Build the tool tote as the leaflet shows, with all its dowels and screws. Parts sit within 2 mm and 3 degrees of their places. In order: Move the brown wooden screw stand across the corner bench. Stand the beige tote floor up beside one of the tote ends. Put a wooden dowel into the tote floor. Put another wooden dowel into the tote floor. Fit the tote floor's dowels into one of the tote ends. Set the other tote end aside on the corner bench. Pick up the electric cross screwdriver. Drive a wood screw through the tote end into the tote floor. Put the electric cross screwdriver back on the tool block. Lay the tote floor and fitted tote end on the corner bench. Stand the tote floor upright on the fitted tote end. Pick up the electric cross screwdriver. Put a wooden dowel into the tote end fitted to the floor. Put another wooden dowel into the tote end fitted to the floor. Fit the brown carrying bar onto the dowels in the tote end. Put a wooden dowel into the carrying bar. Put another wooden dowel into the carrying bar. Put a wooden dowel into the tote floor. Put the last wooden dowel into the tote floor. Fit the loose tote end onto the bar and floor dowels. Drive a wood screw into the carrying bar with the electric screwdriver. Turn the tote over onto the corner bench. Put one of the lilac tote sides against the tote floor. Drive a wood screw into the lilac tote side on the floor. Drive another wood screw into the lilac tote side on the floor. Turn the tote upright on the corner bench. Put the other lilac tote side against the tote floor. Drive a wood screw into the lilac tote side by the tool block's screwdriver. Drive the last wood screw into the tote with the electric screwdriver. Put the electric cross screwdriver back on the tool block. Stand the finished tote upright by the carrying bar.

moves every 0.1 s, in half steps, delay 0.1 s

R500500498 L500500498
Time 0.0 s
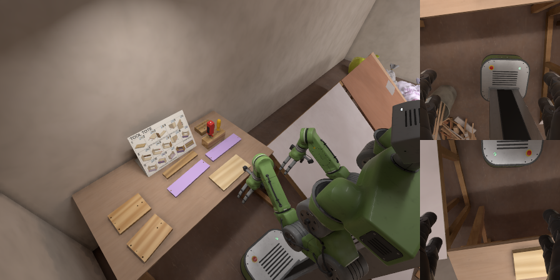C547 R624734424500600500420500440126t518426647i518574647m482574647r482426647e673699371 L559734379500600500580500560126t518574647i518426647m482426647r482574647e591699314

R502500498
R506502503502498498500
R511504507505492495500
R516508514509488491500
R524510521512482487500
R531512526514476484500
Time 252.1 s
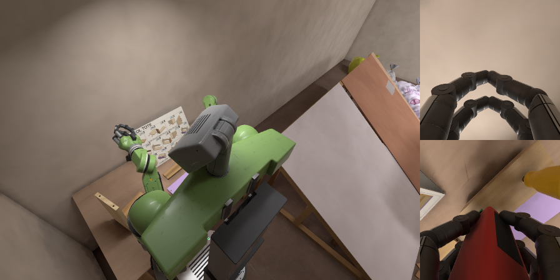C547 R502747506503600499600497507021t519481646i518519646m482516645r482483646e518694432 L394662415434499575434454441000t519502645i518494647m482495645r482503645e455720320

R498418496t499531483i501455471m501459473r501543472
R500420496t499535480i501451466m501455468r501546467
R500438498t498536479i501450464m501453466r501548465
R500460498i501450464
R500480496i501450464r501547465
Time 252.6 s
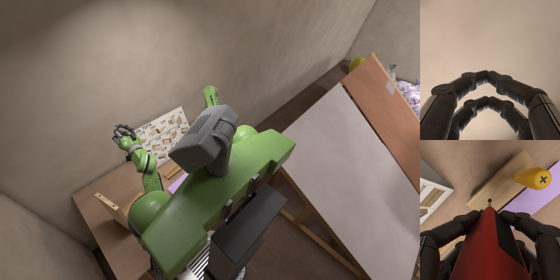C547 R502730506503600499600497507020t520482645i518519646m482516645r482483645e518683433 L394662414434499575434454441000t519502645i518494647m482495645r482503645e455720320

R500490496
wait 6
R500496496 Lt500475482i500540469m500537472r500459465
Lt500490496i500524487m500520490r500480490
Lt500527509i500481506m500479507r500523508
Lt500562504i500448504m500445505r500555506
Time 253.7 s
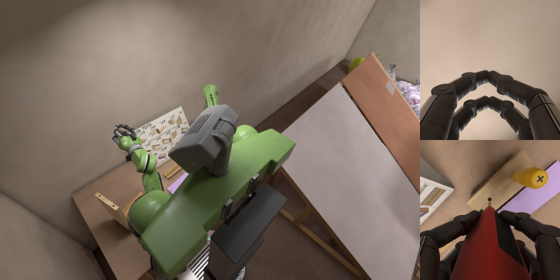C547 R502729506503600499600497507020t519482645i518519646m482516645r482483645e518682433 L394662415434499575434454441000t519504646i518494647m482494646r482504646e455720320

Ri501450464m501453465r501547465 Lt500565500i500436501m500436501r500565501
Lt500541496r500551496
Lt500519495i500472493m500474493r500529493
Lt500509497m500489496
hold
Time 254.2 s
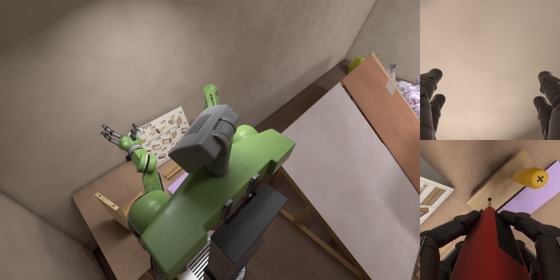C547 R502729506503600499600497507020t519482645i518519646m482516645r482483645e518682433 L394662414434499575434454441121t519568649i518432649m482431649r482569649e455720320

Ri501450464m501453465r501547465 L501500494t500497499i500500499m500501499r500499499
Ri501450464m501453465r501547465 L507512491494504501500t500483500i500507500m500508500r500492500
Ri501450464m501453465r501547465 L516528486486510502500t500485500i500512500m500512500r500488500
Ri501450464m501453465r501547465 L529552475473520503500t500490500i500511500m500511500r500489500
Ri501450464m501453465r501547465 L540574466463528504500t500496499i500511499m500511499r500489499
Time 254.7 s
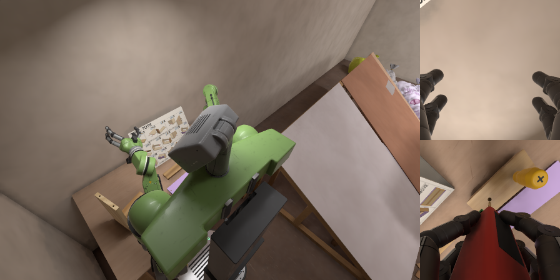C547 R502729506503600499600497507020t519482645i518519646m482516645r482483645e518682433 L397666413437504578432449448107t519559647i518436647m482437647r482564647e456721317

Ri501450464m501453465r501547465 L549592459455534503500t500497500i500511500m500511500r500489500
Ri501450464m501453465r501547464 L553602458451536504500t500497500i500511500m500511500r500489500
Ri501450464m501453465r501547464 L555606458449538504500t500495500i500512500m500512499r500488500
Ri501450464m501453465r501547464 L555606460447538504500t500493500i500512496m500512496r500488496
Ri502450464m502453465r502547464 L555606462447540506500t500492499i500512491m500512490r500488491
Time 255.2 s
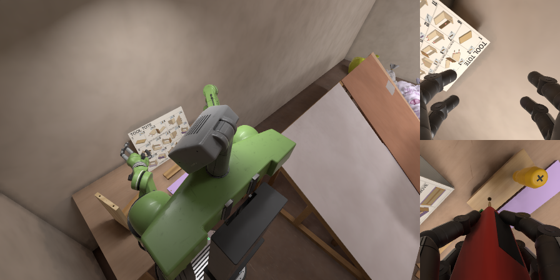C547 R502729506503600499600497507020t519482645i518519646m482516645r482483645e518682433 L409689405459532585425435488087t519554647i518451647m482451647r482549647e463721302

Ri502450464m502453465r502547464 L555606462447540506500t500492499i500513485m500513485r500487485
Ri502450464m502453465r502547464 L555608462445540504500t500492496i500511488m500511488r500489488
Ri502450464m502453465r502547464 L555608462445538504500t500491492i500510492m500511493r500490492
Ri502450464m502453465r502547464 L555610460445538504500t500491489i500510497m500510498r500490497
Ri502450464m502453465r502547464 L557608460447538504500t500488488i500510499m500511499r500490499
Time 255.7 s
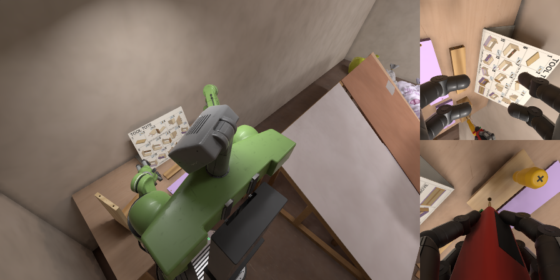C547 R502729506503600499600497507020t519482645i518519646m482516645r482483645e518682433 L425720395486572568436441549052t519539641i518471631m482472631r482529631e466718296

Ri502450464m502453465r502547464 L557608460447540504500t500490492i500511500m500511500r500489500
Ri502450464m502453465r502547464 L557606462447540504500t500492496i500505500m500505500r500495500
Ri502450464m502453465r502547464 L559606465447538504500t500494499i500505500m500504500r500495500
Ri502450464m502453465r502547464 L559606465449536506500t500495500
Ri502450464m502453465r502547464 L554600466451536504500t500493500
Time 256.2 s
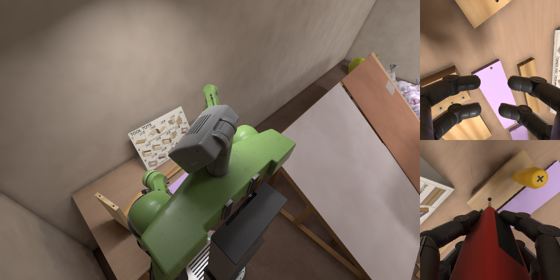C547 R502729506503600499600497507020t519482645i518519646m482516645r482484645e518682433 L441750385500595530462472588028t519526631i518482631m482483631r482518631e464717297

Ri502450464m502453465r502547464 L548588469457532503500t500493500
Rt498535479i502450465m502453465r502547465 L537564476468524502500t500494499
Ri502450465m502453465r502547465 L524540483480514502500t500499499i500503499m500503499r500497499
Ri502450464m502453465r502547464 L511518489490506501500t500496497i500508496m500508496r500492496
Ri502450464m502453465r502547464 Lt500499499i500502499m500501499r500498499
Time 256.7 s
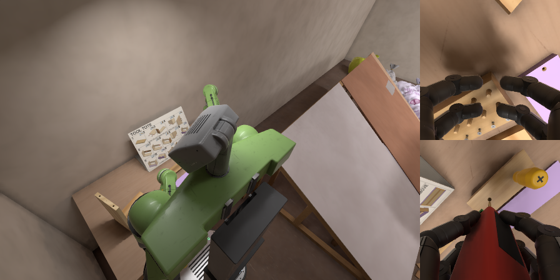C547 R502729506503600499600497507020t519482645i518519646m482516645r482483645e518682433 L450767379500600502482498598018t519518631i518484631m482484631r482516631e462717302

Ri502450464m502453465r502547464 L500500498t500498501i500498501m500498501r500502501
Ri502450465m502453465r502547465
Ri502450465m502453465r502547465
Ri502450464m502453465r502547464 L500504498
Ri502450464m502453465r502547464 L500510498
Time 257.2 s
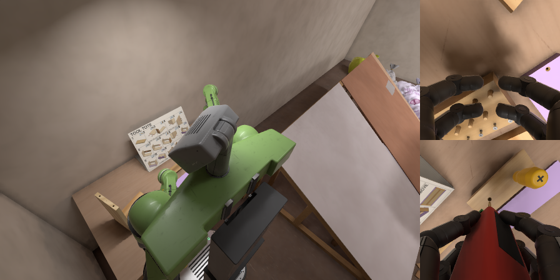C547 R502729506503600499600497507020t519482645i518519646m482516645r482484645e518682433 L451768379500600500483500599015t519516631i518485630m482485630r482515630e462717303

Ri502450464m502453465r502547464 L500518500502502500500
Ri502450465m502453465r502547465 L502524500
Ri502450465m502453465r502547465 L502526498
Ri502450464m502453465r502547464 L500526496
Ri502450464m502453465r502547464 L500518498
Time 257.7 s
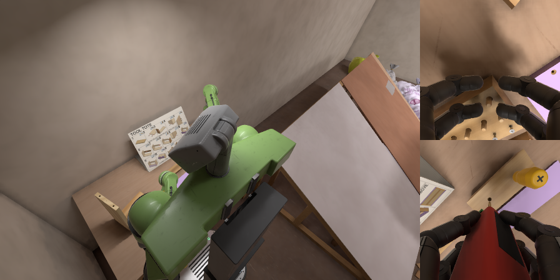C547 R502729506503600499600497507020t519482645i518519646m482516645r482484645e518682433 L451774379500600500484500599016t519516631i518485631m482484630r482516631e462719302

Ri502450464m502453465r502547464 L500512498
Ri502450464m502453465r502547464
Ri502450464m502453465r502547464
Ri502450464m502453465r502547464
Ri503450464m503453465r502547464
Ri503450465m503453465r503547464
Ri503450465m503453465r503547464
Ri503450464m503453465r503547464
Ri503450464m503453465r503547464 L500498498
Ri503450464m503453465r503547464
Ri503450465m503453465r503547464
Ri503450465m503453465r503547464
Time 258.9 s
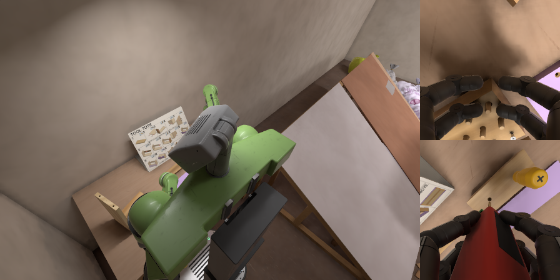C547 R502729506503600499600497507020t519482645i518519646m482516645r482484645e518682433 L451776379500600501484499599016t519516631i518485631m482484630r482516631e462720302

Ri503450465m503453465r503547464
Ri503450465m503453465r503547464
Ri503450465m503453465r503547464 L499500494
Ri503450465m503453465r503547464 L499500494500498498500
Ri503450465m503453465r503547464
Ri503450465m503453465r503547464 L500498496500500500500
Ri503450465m503453465r503547464
Ri503450465m503453465r503547464
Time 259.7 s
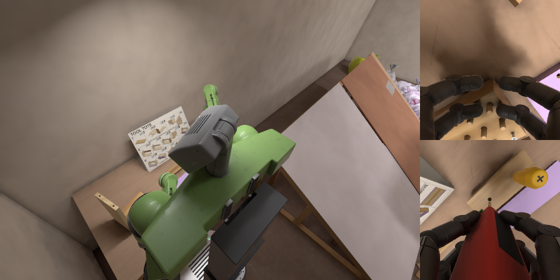C547 R502729506503600499600497507020t519482645i518519646m482516645r482484645e518682433 L451776379501600501483500599016t519516631i518485631m482484630r482516631e462720302

Ri503450465m503453465r503547464 L498500498t500494500i500505500m500505500r500495500
Ri503450465m503453465r503547464
Rt497535479i503450465m503453465r503547464 Li500505500m500505500r500495500
Ri503450465m503453465r503547464 Lt500496500i500505500m500505500r500495500
Ri503450465m503453465r503547464 Lt500497500i500505500m500505500r500495500
Rt498535479i503450465m503453465r503547464 Lt500496500i500505500m500500499r500500499
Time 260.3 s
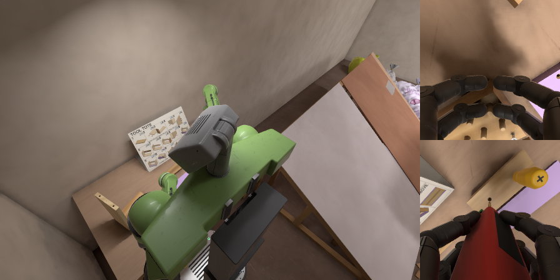C547 R502729506503600499600497507021t519482645i518519646m482516645r482484645e518682433 L451776379500600501483500599004t519510631i518490631m482489631r482511631e462720302

Ri503450465m503453465r503547464 Lt500496500i500505500m500499499r500501499
Ri503450465m503453465r503547464 Lt500500499i500501499m500503498r500496498
Ri503450465m503453465r503547464 Lt500499498i500504497m500507497r500493497
Ri503450465m503453465r503547464 Lt500499497i500504496m500508497r500492497
Ri503450465m503453465r503547464 Lt500498498
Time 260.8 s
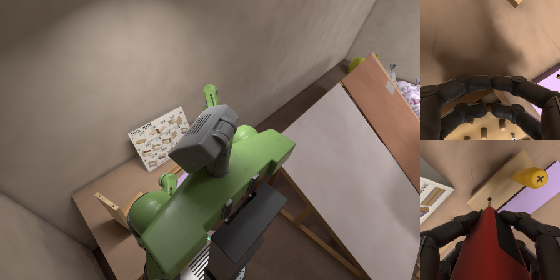C547 R502729506503600499600497507021t519482645i518519646m482516645r482484645e518682433 L451776379500600501483500599000t519507631i518494631m482490630r482510631e462720302

Ri503450465m503453465r503547464
Ri503450465m503453465r503547464
Ri503450465m503453465r503547464
Ri503450465m503453465r503547464
Ri503450465m503453465r503547464
Ri503450465m503453465r503547464
Ri503450465m503453465r503547464
Ri503450465m503453465r503547464
Ri503450465m503453465r503547464 L500496498
Ri503450465m503453465r503547464 L500494496
Ri503450465m503453465r503547464 L500488496
Ri503450465m503453465r503547464 L500480498
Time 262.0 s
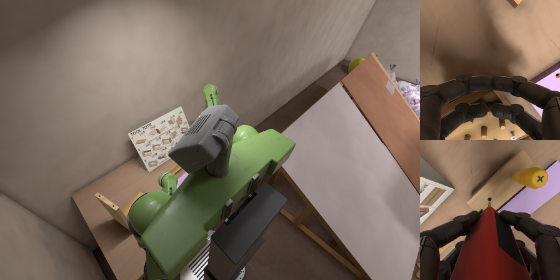C547 R502729506503600499600497507021t519482645i518519646m482516645r482484645e518682433 L451775379500600500483500599000t519507630i518495629m482490631r482510631e462720302

Ri503450465m503453465r503547464 L496472498
Ri504450465m503453465r503547464 L490466497
Ri504450465m503453465r503547464 L474468497
Ri504450465m503453465r503547464 L454478497
Ri504450465m503453465r503547464 L430490496498502500500
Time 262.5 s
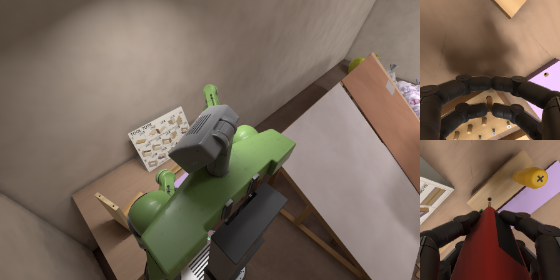C547 R502729506503600499600497507021t519482645i518519646m482516645r482484645e518682433 L447768379501600501483499599000t519507630i518495629m482490631r482510631e462718303

Ri504450465m504453465r503547464 L410506493
Ri504450465m504453465r503547464 L400514494500502500500
Ri504450465m504453465r504547464 L398516492502504502500
Ri504450465m504453465r504547464 L398516492
Ri504450465m504453465r504547464 L396518494500504502500
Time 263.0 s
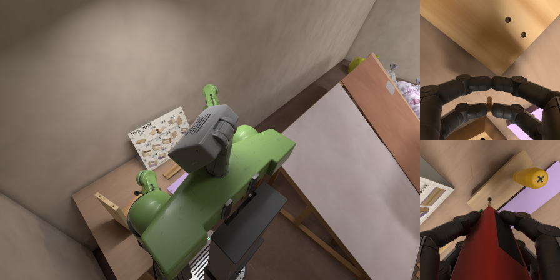C547 R502729506503600499600497507021t519482645i518519646m482516645r482484645e518682433 L426770378502600500485500599000t519507630i518495629m482490631r482510631e459720309

Ri504450465m504453465r504547464 L400516494
Ri504450465m504453465r504547464 L408514495
Ri504450465m504453464r504547464 L426510495502502504500
Ri504450465m504453464r504547464 L448506496
Ri504450465m504453464r504547464 L472502497
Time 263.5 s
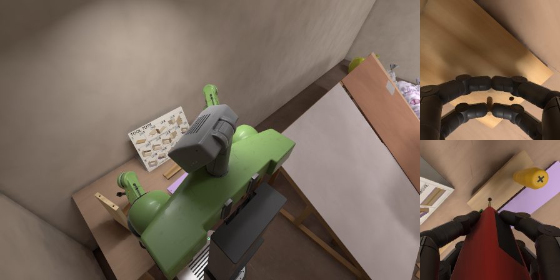C547 R502729506503600499600497507021t519482645i518519646m482516645r482484645e518682433 L401774377501600500488500599000t519507630i518495629m482490631r482510631e450721318

Ri504450465m504453465r504547464
Ri504450465m504453464r504547464
Ri504450465m504453464r504547464
Ri504450465m504453464r504547464
Ri504450465m504453464r504547464 L500502500
